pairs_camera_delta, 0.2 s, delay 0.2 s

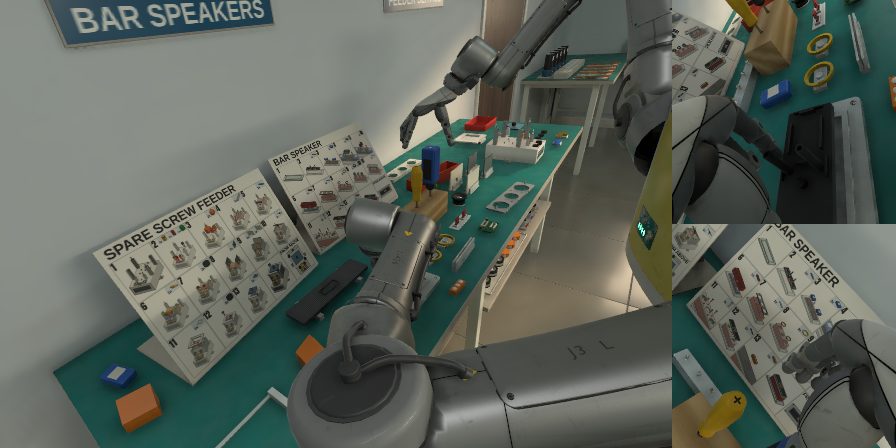R 253 -224 978, 11 87 49, -95 -6 32, 104, tips 9 -10 133, 25 112 135, 7 113 135, -11 113 131. L 113 123 755, 10 87 49, -19 50 -84, 63, tips 10 3 134, 16 -103 136, 7 -48 68, -11 -47 60. Base. Camera 565, -11 -87 -49

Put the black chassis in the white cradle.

R: position x=+0 y=+0 z=+0 rotation rx=+0.1 ry=+0.0 rz=+0.1 | L: position x=+1 y=+7 z=+5 rotation rx=+0.1 ry=+0.0 rz=+0.1 grip=-15 thumb thumb_x=-1 thumb_y=-14 thumb_z=+2 index index_x=+0 index_y=+12 index_z=+2 middle middle_x=+0 middle_y=+0 middle_z=+0 ring ring_x=+0 ring_y=+1 ring_z=+0
